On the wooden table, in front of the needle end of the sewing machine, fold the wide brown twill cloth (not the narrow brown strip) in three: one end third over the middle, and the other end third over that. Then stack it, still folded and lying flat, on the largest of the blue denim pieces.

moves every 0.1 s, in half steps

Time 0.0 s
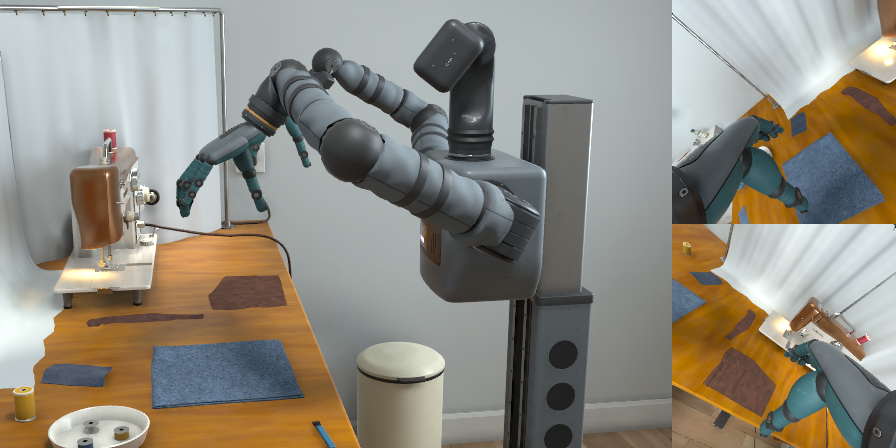C513 R470573691500600500401500483096t515488623i521606624m504606625r487607622l472604602e548556716 L456574589500600500599500517096t515512623i521394624m504394625r487393622l472396602e506544533

R502498498 L502500498
R502494498 L502494498
R502480498e498482500 L502480498e500482502
R502464498e498466500 L504462499e500466502
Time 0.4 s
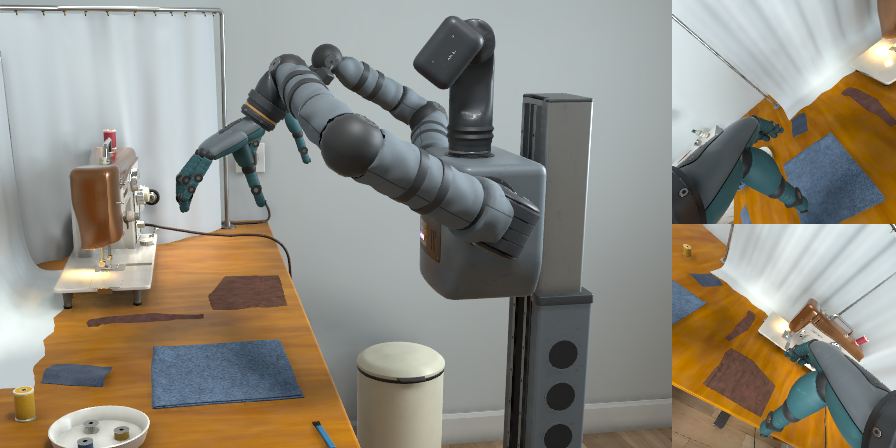C513 R469570691500600500401500483096t515488623i521606624m504606625r487607622l472604602e548554715 L455571589500600500599500517096t515512623i521394624m504394625r487393622l472396602e506543533

R504452499e494458501 L504452499e499458504
R504452499e494460501 L502452498e499458504
R502458498e496460501 L502458498e498460502
R502464498e500460500 L502466498e498462500
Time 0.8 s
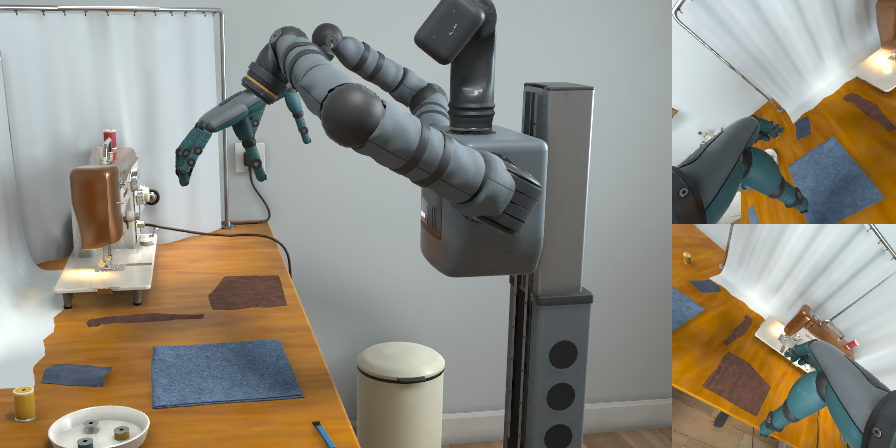C513 R470560691500600500401500483096t515488623i521606624m504606625r487607622l472604602e548545715 L456561589500600500599500517096t515512623i521394624m504394625r487393622l472396602e506533533

R502474498e502468500 L502476498e496470497
hold
hold
hold
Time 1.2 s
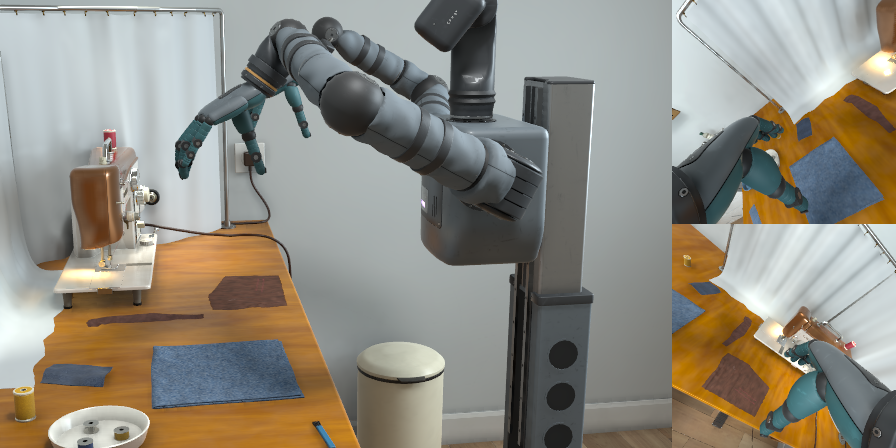C513 R470558692500600500401500483096t515488623i521606624m504606625r487607622l472604602e548541716 L456560589500600500599500517096t515512623i521394624m504394625r487393622l472396602e506529533

hold
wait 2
Ri501500500r500495501
Rm501500500r500472499l501485506
Ri502500500m502500500r501440477l505454502
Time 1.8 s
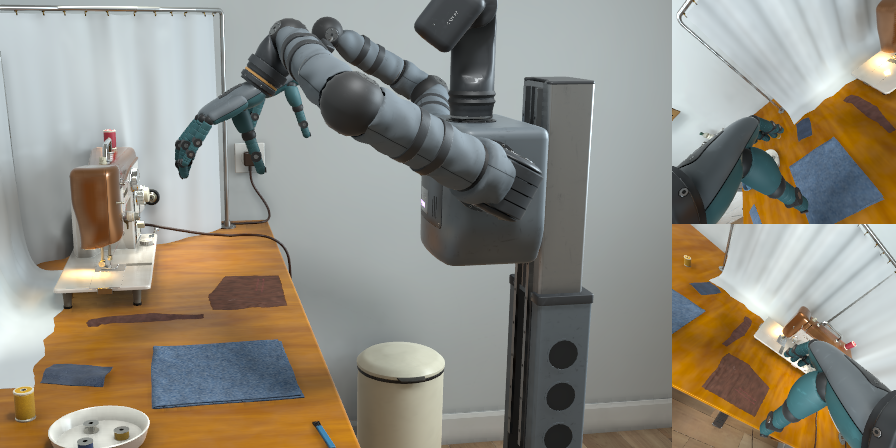C513 R470558691500600500401500483096t515488623i522605624m504606625r487604622l472604602e548541716 L456559589500600500599500517096t515512623i521394624m504394625r487393622l472396602e506529533

Rr502441452l507436478
Rr505465447l506452454
Rr502491467l504480458
Rl501499477
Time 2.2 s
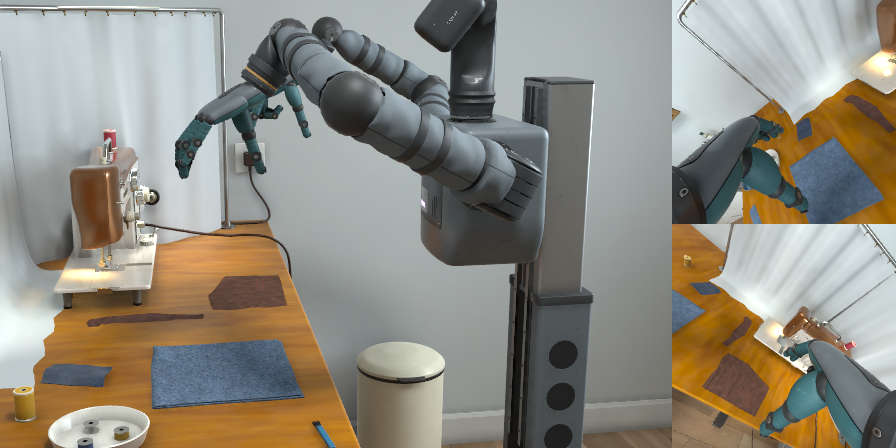C513 R470558691500600500401500483096t515488623i523606624m506606625r490540569l478538567e548541716 L456559589500600500599500517096t515512623i521394624m504394625r487393622l472396602e506529533

Rr500501497l501500495
R501506492500508500500t500504501i501493501m500496500r500501498l501501497
R495524483500526500500t500510501i501487501m500490500
R488542474500540500500t500511501i500486501m500488500l500501498 L503500496
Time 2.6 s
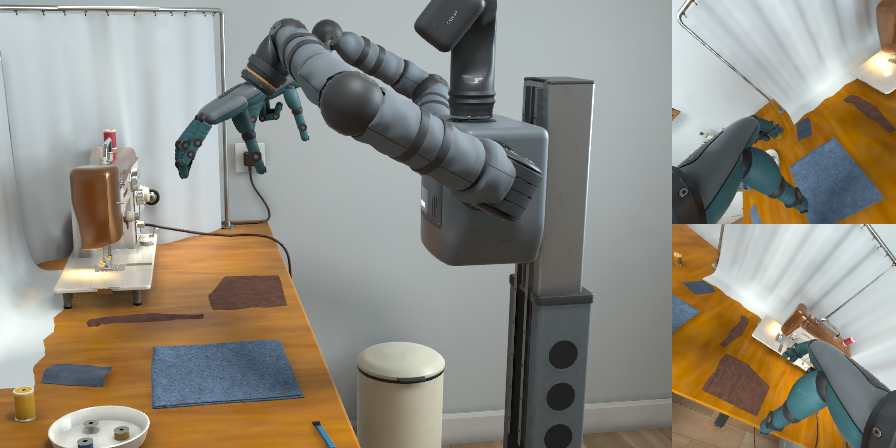C513 R469561690501600500400500492093t515492624i524598625m506602625r490541566l479539560e549540715 L456559589500600500599500517096t515512623i521394624m504394625r487393622l472396602e506529533

R486558465500544500500t500512500i500488500m500488500
R485570459500546502500t500512500i500489500m500488500
R482574461500548502500t500513500i500489500m500488500
R484572463500546502500t500514500i500489500m501488500
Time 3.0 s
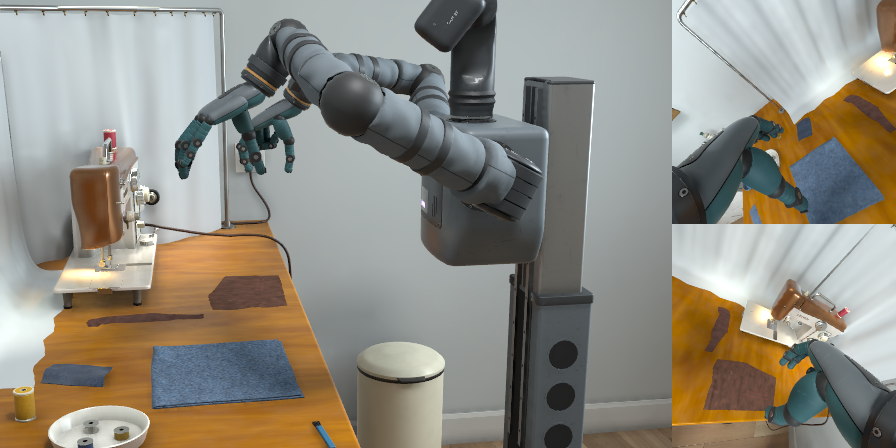C513 R465575682500600500404500527063t515507624i524583626m506587625r490541566l479539560e544535713 L456559589500600500599500517096t515512623i521394624m504394625r487393622l472396602e506529533

R487568467500540500500t500512500i500488500m501488500
R490564474500538500500t500510500i500488500m500488500
R490566476498540502500t500509500i500494500m500489500e433458466
R490570474498542502500t500504500i500496500m500495500e421450452
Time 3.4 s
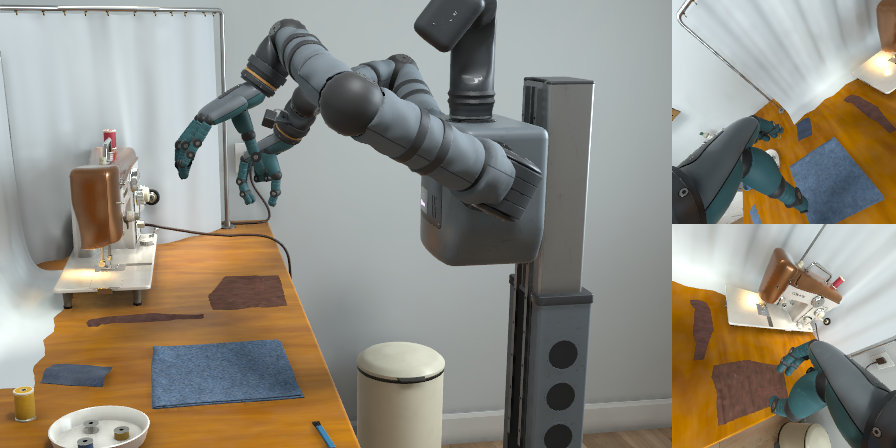C513 R461591676500600500416500555035t515521624i524570626m506572625r490541566l479539560e530528709 L456559589500600500599500517096t515512623i521394624m504394625r487393622l472396602e506529533

R492574474500544500500t500503500m500497500
R492580476500546500500t500499500
R491584478498546502500t500505499i500496499m500496499r500500499l500500499
R491584478498546502500t500502500i500500499m500499500r500499500l501500500e402526441
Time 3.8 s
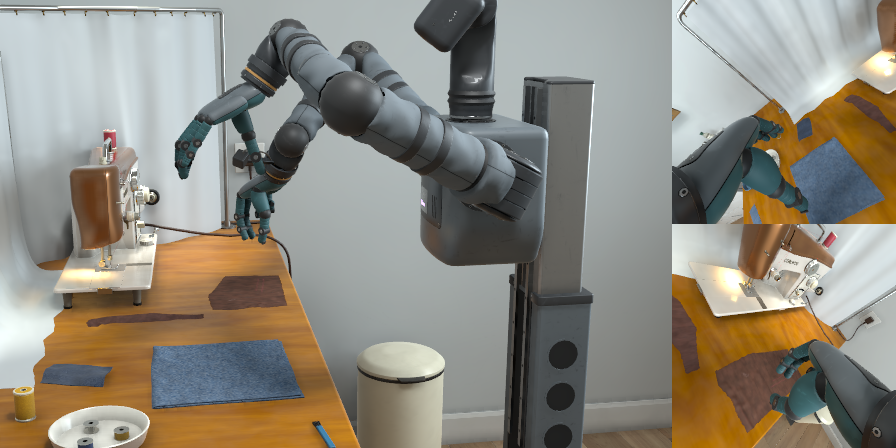C513 R459606671500600501436500577031t515523624i524568626m506569625r490541566l479539560e509524696 L456559589500600500599500517096t515512623i521394624m504394625r487393622l472396602e506529533

R493582481500546500500t500504499i500498499m500498499l500500499e411550452
R497582483500548500500t500500501i500502500m500501500r500500501l500500501e420562458
R498574488500548500500
R500556490500546500500
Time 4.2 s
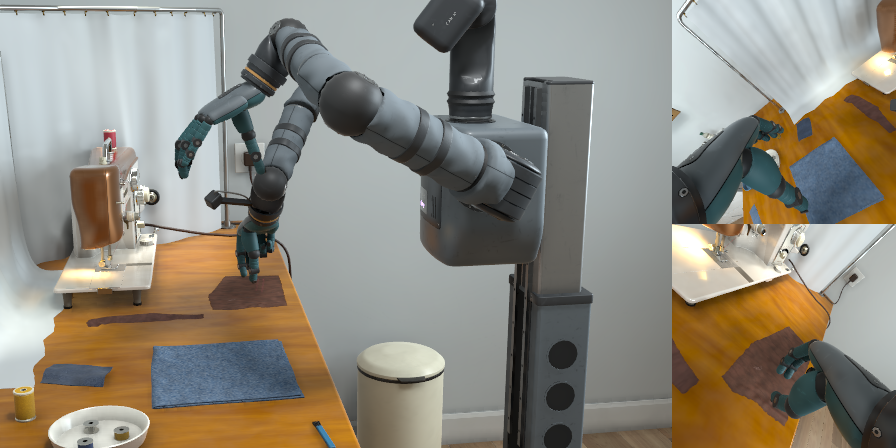C513 R457626667500600501471500596027t515525625i524567625m506568625r490540566l479539560e492535685 L456559589500600500599500517096t515512623i521394624m504394625r487393622l472396602e506529533

R501532492500532502500
R503510496500514502500l500500499
R502500500
hold
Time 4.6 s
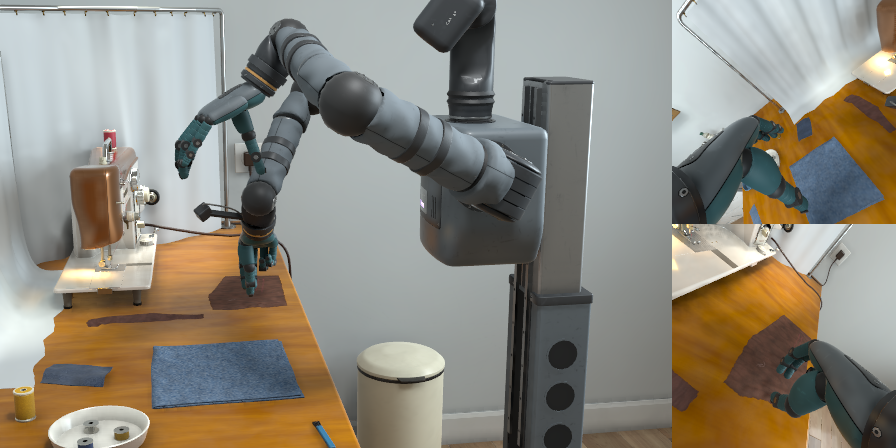C513 R457630666499600500486499599028t515525625i524568625m506568625r490540566l478539560e488538682 L456559589500600500599500517096t515512623i521394624m504394625r487393622l472396602e506529533

hold
hold
R502498498
R504496499
hold
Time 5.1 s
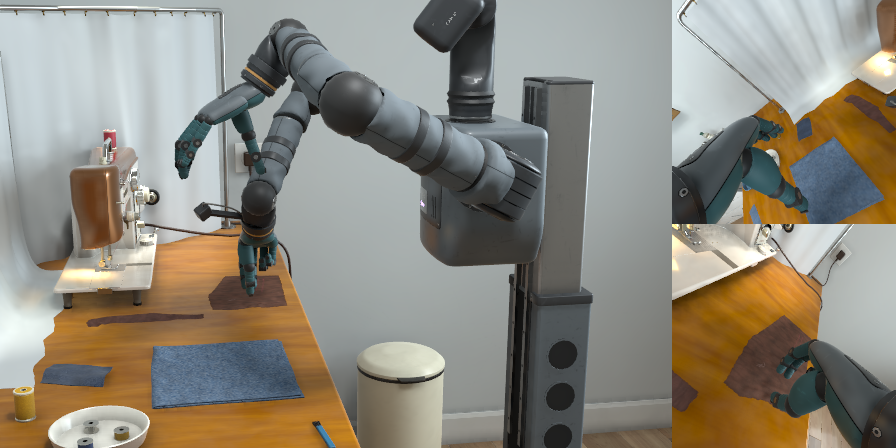C513 R457630666499600500486500599028t515525625i524568625m506568625r490540566l478539559e488538682 L456559589500600500599500517096t515512623i521394624m504394625r487393622l472396602e506529533

R502498498
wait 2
R502500498
R500504498
R496506497
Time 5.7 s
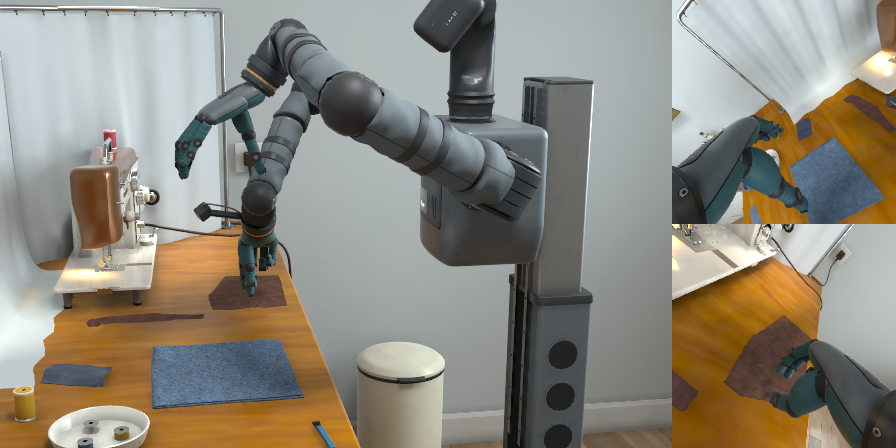C513 R457630666500600500486500599028t515525625i524568625m506568625r490540566l478539559e488538682 L456559589500600500599500517096t515512623i521394624m504394625r487393622l472396602e506529533

R494508499
R496508499498500500500
R496508499
R496508499
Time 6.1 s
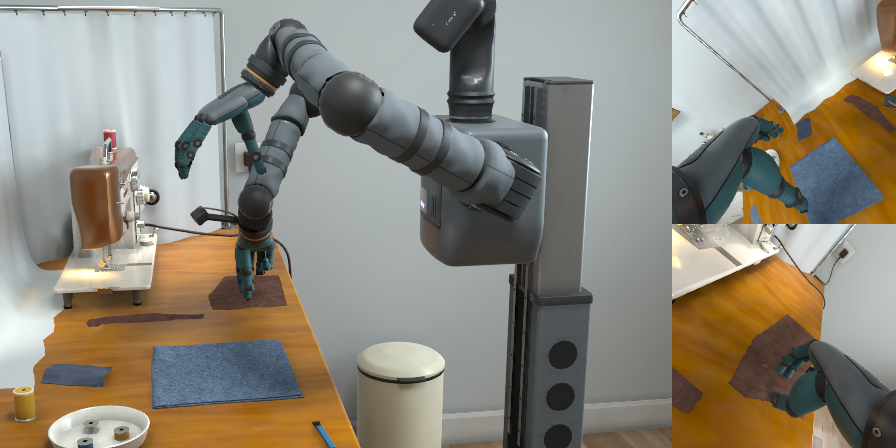C513 R455633666500600499486501599028t515525625i524568625m506568625r490540566l478539559e487539681 L456559589500600500599500517096t515512623i521394624m504394625r487393622l472396602e506529533

R498508498
R500508498
R502510498
R504510501
